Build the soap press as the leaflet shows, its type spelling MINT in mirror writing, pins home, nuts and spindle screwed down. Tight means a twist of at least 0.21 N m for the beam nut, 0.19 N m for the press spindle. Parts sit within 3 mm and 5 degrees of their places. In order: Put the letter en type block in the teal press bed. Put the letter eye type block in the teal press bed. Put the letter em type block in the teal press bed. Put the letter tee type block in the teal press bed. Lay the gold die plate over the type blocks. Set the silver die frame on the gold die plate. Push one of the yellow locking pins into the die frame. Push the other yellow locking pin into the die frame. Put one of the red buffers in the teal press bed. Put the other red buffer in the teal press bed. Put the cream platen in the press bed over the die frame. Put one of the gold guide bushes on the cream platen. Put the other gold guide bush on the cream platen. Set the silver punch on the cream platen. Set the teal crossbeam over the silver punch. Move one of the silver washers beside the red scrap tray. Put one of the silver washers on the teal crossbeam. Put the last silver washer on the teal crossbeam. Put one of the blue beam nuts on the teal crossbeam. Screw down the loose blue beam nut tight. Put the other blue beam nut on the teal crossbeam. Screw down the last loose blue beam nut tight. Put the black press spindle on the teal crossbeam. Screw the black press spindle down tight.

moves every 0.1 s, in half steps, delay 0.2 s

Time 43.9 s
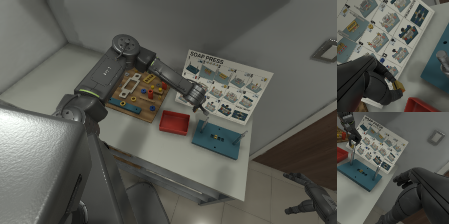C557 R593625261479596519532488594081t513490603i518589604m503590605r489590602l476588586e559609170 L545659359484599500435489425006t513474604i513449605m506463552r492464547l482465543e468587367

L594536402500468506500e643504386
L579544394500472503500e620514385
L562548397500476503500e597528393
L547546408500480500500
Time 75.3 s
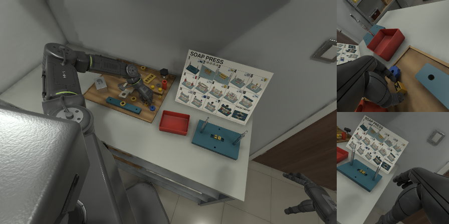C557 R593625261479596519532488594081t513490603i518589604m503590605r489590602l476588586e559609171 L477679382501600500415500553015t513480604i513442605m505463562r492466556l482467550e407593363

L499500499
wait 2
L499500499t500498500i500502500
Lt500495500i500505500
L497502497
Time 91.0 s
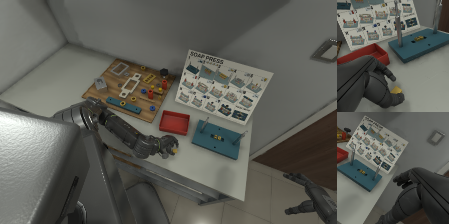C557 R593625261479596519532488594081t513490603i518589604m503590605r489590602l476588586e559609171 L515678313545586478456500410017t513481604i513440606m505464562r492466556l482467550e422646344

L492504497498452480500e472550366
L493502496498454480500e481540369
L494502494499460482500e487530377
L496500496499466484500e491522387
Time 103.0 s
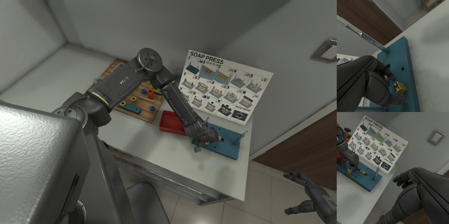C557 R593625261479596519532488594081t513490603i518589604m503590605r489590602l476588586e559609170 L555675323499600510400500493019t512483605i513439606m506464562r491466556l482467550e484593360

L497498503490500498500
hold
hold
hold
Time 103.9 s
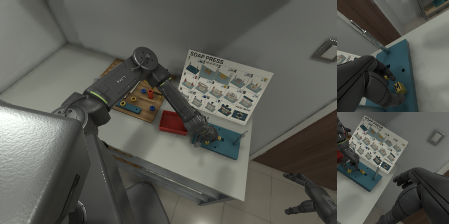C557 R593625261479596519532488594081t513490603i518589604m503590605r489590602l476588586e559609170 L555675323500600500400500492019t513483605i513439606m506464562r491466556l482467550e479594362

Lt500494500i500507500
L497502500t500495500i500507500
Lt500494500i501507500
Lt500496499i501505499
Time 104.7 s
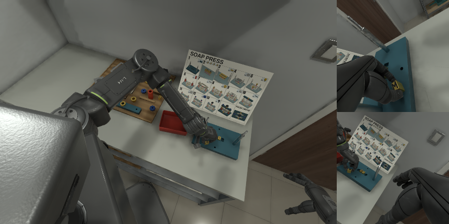C557 R593625261479596519532488594081t513490603i518589604m503590605r489590602l476588586e559609170 L555677323500600500400500490006t513475605i513449606m506464561r491466555l482467550e480596362

L497496500m500500497r500500498l500500498
L497488500500498500500t501485495r500500498l500500498
L499476499501496501500t502485495m500500497r500500498l500500498
L506454500503488503500e513466496
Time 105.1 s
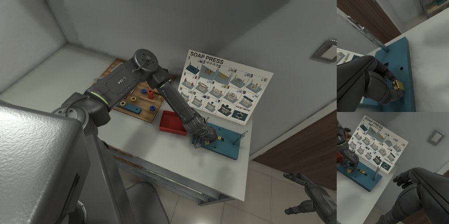C557 R593625261479596519532488594081t513490603i518589604m503590605r489590602l476588586e559609170 L555677323500600500400500490005t513474604i515449606m506464557r492467552l482467547e480596362

L516436502504480504500m500500497r500500498l500499498
L537422507505468509500
L553420513507462510500
L562432516508456512500t503485495m500499499r500499498l500499498
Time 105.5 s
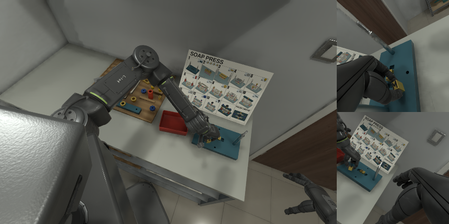C557 R593625261479596519532488594081t513490603i518589604m503590605r489590602l476588586e559610170 L556670323499600501401499483005t512474604i515449606m506464554r492467550l482466545e481592362

L560448517507454513500
L553466518505452511500
L545480518504452510500e561494451
L536494515505452509500t503485495m500499500r500499500e558502450
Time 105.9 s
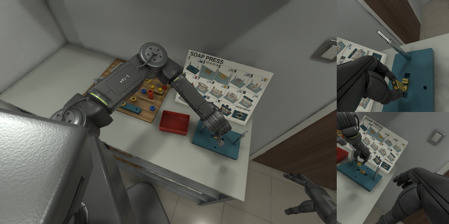C557 R593625261479596519532488594081t513490603i518589604m503590605r489590602l476588586e559610171 L566661326491600503408493461005t513474604i515449606m506463553r492466548l482465543e489586357

L532504514504452507500e551506452
L527514511504450507500
L524524508501450507500e551520446
L520530503501450507500t503485495i500516494r500499499e551514440
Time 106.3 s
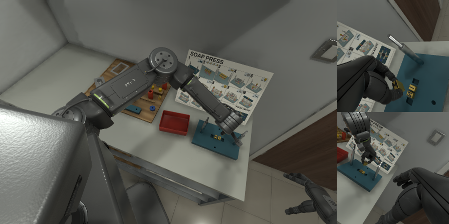C557 R593625261479596519532488594081t513490603i518589604m503590605r489590602l476588586e559609170 L572660328485599502422490438006t513474604i515449606m506462553r492465548l482465543e497585349

L518536502501450507500
L516542499501452507500
L514542498500454506500
L509544497500460506500
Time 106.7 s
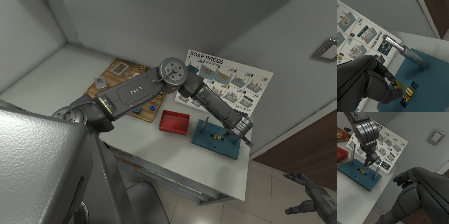C557 R593625261479596519532488594081t513490603i518589604m503590605r489590602l476588586e559610170 L575665329481598498442487420006t515474605i513449606m506462553r492464547l482465542e504588341

L503540497500466503500
L500536497501476501500
L496530498500484500500
L497520500500492500500
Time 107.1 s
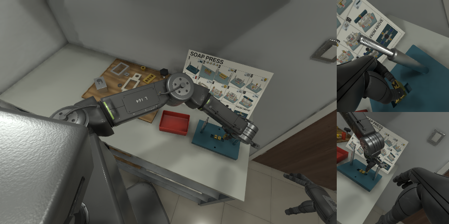C557 R593625261479596519532488594081t513490603i518589604m503590605r489590602l476588586e559610170 L577672328479597493461485409006t516474605i513449606m506462553r492464547l482465542e510595333

Lt500485495i503515494
L497504500
hold
hold
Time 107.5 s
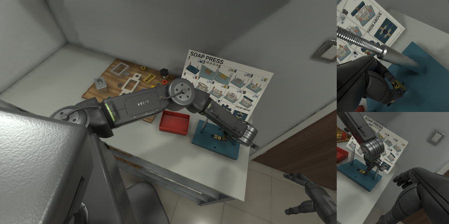C557 R593625261479596519532488594081t513490603i518589604m503590605r489590602l476588586e559610170 L577675328479597492466485407006t515474605i513449606m506462553r492464547l482465542e511598330

hold
L496498501500502500500t499485495
L494500503500508500500
L493502504497512500500
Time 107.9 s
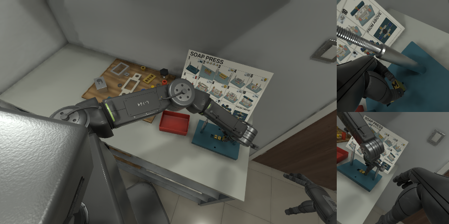C557 R593625261479596519532488594081t513490603i518589604m503590605r489590602l476588586e559610170 L577675328479597493466485407006t515474605i514449605m506462553r492464547l482465542e511598330

L493504504497512500500
L496504504
L496506501
L497508500
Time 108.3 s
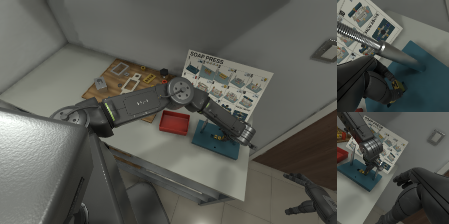C557 R593625261479596519532488594081t513490603i518589604m503590605r489590602l476588586e559610170 L577676328478597493461484409006t514474604i514449606m506462553r492464547l482465542e510598332

L499508499
L500506500
L501504501502500496500
L501502501503500489500
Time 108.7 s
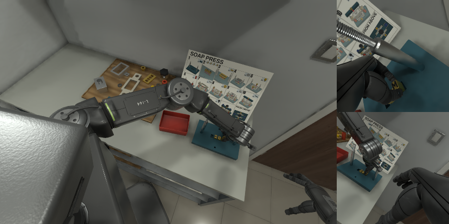C557 R593625261479596519532488594081t513490603i518589604m503590605r489590602l476588586e559610170 L577677328478597493460484410006t513474604i514449606m506462553r492464547l482465542e510599332

L496504501506500480500e497492511
L492504500509500475500
L487506498508500470500
L486506497508500470500
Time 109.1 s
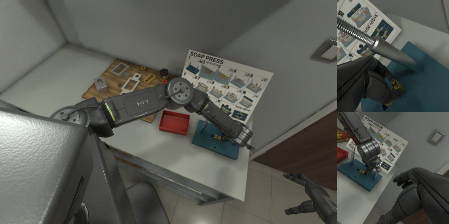C557 R593625261479596519532488594081t513490603i518589604m503590605r489590602l476588586e559610170 L578678328484599495459488410006t513474604i514449605m506462553r492464547l482465542e510599332

L487506498505500479500
hold
hold
hold
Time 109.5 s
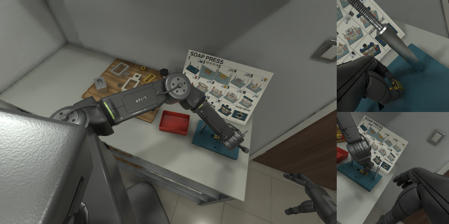C557 R593625261479596519532488594081t513490603i518589604m503590605r489590602l476588586e559610171 L577679328498600499458498409006t513474604i514449605m506462553r492464547l482465542e507597336

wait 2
Lt501492498i501508498
Lt499500500i500501500
Lt500501500i500499500
Lt500502500i500498500
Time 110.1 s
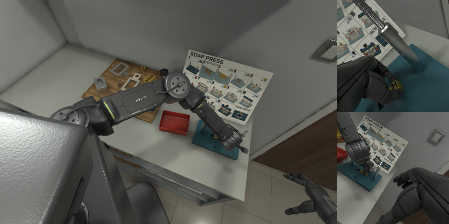C557 R593625261479596519532488594081t513490603i518589604m503590605r489590602l476588586e559610170 L576679328499600499458499409006t513474604i514449605m506462553r492464547l482465542e507597337

Lt500502500i500498500
Lt500502500i500497500
Lt500507500i500490500m500501503r500500502l500501503
Lt500505500i499489500m500502506r500501503
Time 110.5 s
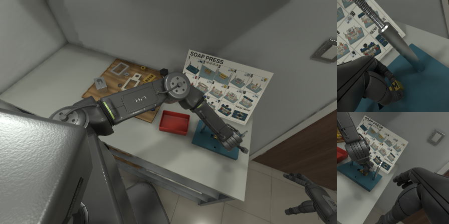C557 R593625261479596519532488594081t513490603i518589604m503590605r489590602l476588586e559610171 L576679328499600499458499409010t513477605i514447605m506462553r492464547l482465542e507597337

Li498489500m500502506r500502506l501502505
Li498492500m500500505r500501504l500500503
Lm499500504l500500503
Li499497500r500500502
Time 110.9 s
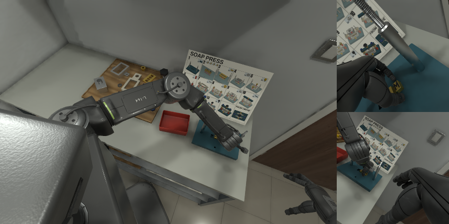C557 R593625261479596519532488594081t513490603i518589604m503590605r489590602l476588586e559610171 L576679328499600499458499409018t513482605i513439605m506464558r492465550l482466546e507597337

L499498501i499499500m500500502r500501502
L499496501r500500502
L497490503i500501501r500500502l501501501
L496484501
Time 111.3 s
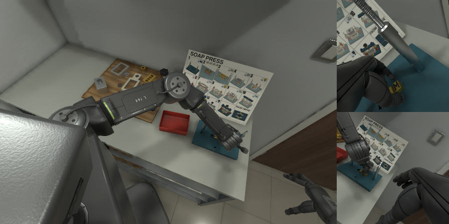C557 R593625261479596519532488594081t513490603i518589604m503590605r489590602l476588586e559610171 L576679328499600499458499409021t513482605i512435605m505464562r492466554l482466549e507597337

L496478498i501504500
L496474498
L497476500
Lt499500500
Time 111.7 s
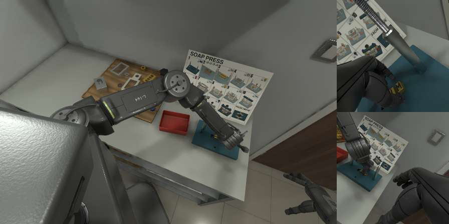C557 R593625261479596519532488594081t513490603i518589604m503590605r489590602l476588586e559610170 L576677328499600499458498409020t513483605i512437606m506464562r492466556l482467550e507596337

L497492500
hold
hold
L495482513500508497500
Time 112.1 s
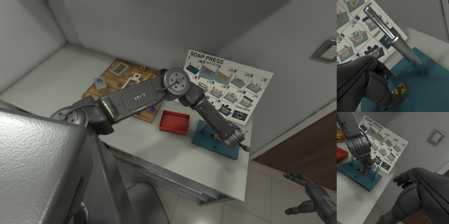C557 R593625261479596519532488594081t513490603i518589604m503590605r489590602l476588586e559610170 L576675328499600499458498409019t512483605i512438605m506464562r492466556l482467550e506594338

L494466531500518497500
L490444562499530496500e458454554
L487428587499538496500
L479420608496546496500
L472418618496550496500t500497500i500503500
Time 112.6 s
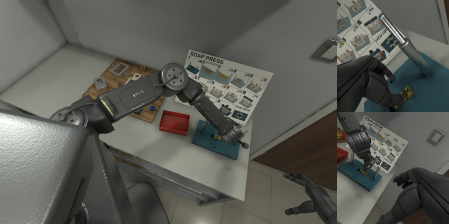C557 R594625261479596519532488594081t513490603i518589604m503590605r489590602l476588586e559610170 L576671332500600499451499413019t512483605i512438605m506464562r492466556l482467550e504591342

L463422621496552496500t500495499e395458581
L453428622496552496500t501491498i501508498m500500498r500500498l500500499e388464574
L439438619496552496500t501500500i500501500m499500500r499500500l500500501
L424448614496552496500t500502501l500500501e373496563
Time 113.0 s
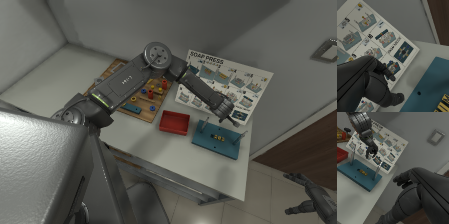C557 R593625261479596519532488594081t513490603i518589604m503590605r489590602l476588586e559610170 L573659349501600497431499428016t512480605i513440605m506464562r492466556l482467550e490583355

L404460605494552494500m500500501r500500501e363514559
L387472596494550494500e359518549
L373486585496548496500
L365498573496548496500
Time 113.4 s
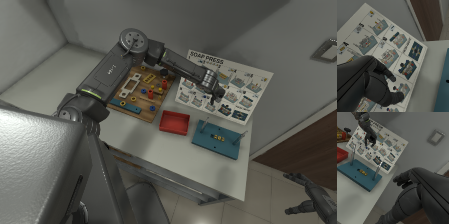C557 R593625261479596519532488594081t513490603i518589604m503590605r489590602l476588586e559610170 L563650367502600494414498450014t513479605i513442605m505464562r491466556l482467550e470580366

L361512563494546497500
L360524559496546498500
L360536553494546500500
L360544550494546500500
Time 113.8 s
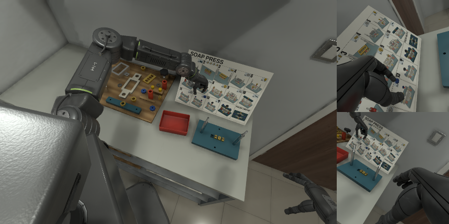C557 R593625261479596519532488594081t513490603i518589604m503590605r489590602l476588586e559609170 L543649380502600491404500473015t513480605i513441605m505464562r492466556l482467550e448584372

L363554548494546500500
L366560545493548501500
L372568542493548501500
L380570540492548500500
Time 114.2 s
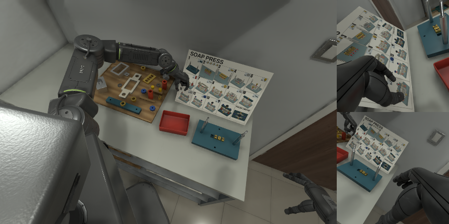C557 R593625261479596519532488594081t513490603i518589604m503590605r489590602l476588586e559609171 L522655388500599488400500497015t513480605i513441605m505464562r492466556l482467550e431590371

L396570536494546500500
L416566531494540500500
L442556520497530500500
L464544512497522500500
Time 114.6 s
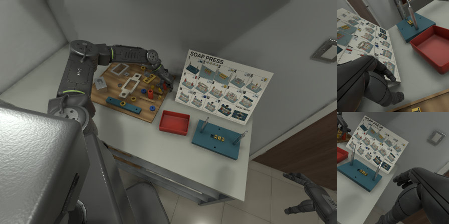C557 R593625261479596519532488594081t513490603i518589604m503590605r489590602l476588586e559609171 L503666395496599484403500522015t513480605i513441605m505464562r492466556l482467550e427595370

L480528505
hold
hold
hold
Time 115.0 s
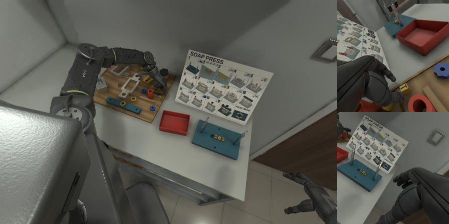C557 R593625261479596519532488594081t513490603i518589604m503590605r489590602l476588586e559609171 L495674398495598483407501536015t513480605i513441605m505464562r492466556l482467550e430598371

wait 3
L500498497
L502498496
hold
hold
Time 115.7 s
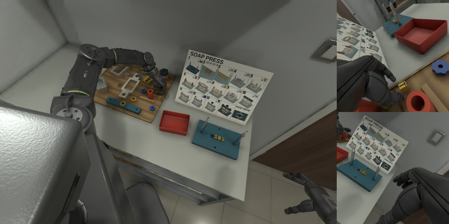C557 R593625261479596519532488594081t513490603i518589604m503590605r489590602l476588586e559609171 L495675398494598483407501537015t513480605i513441605m505464562r492466556l482467550e430598371

hold
hold
L500504489501504501500
L500510483501508501500
L500518480501508501500e514498503
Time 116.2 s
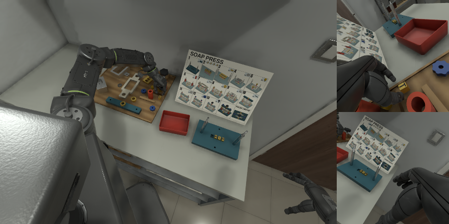C557 R593625261479596519532488594081t513490603i518589604m503590605r489590602l476588586e559609171 L495675398494598483407501537015t513480605i513441605m505464562r492466556l482467550e431598371

L502522484501506501500e516502502
L502522490
L499518496t500495500i500503500
L499514499t500493500i500505500
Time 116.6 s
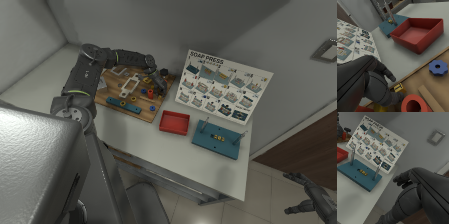C557 R593625261479596519532488594081t513490603i518589604m503590605r489590602l476588586e559609171 L496678396493598484408500540015t513480605i513441605m505464562r492466556l482467550e432598371

L499508499t500493500i500505500
Lt500494500i500505500
Lt500494500i501505500
Lt500494499i501505500
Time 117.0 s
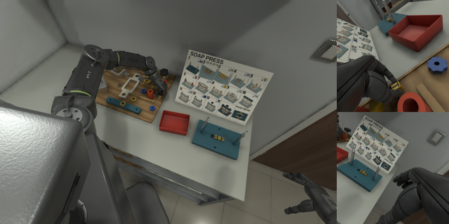C557 R593625261479596519532488594081t513490603i518589604m503590605r489590602l476588586e559609171 L496680396492598484409499541006t513473605i513446605m505464562r492466556l482467550e433599371

Lt500497499i500502499
Lt501492497i501507497m500500499r500500499l500500499
Lt501487495i502513495m500500497r500500497l500500498
Lt501484494i502515495l501500498
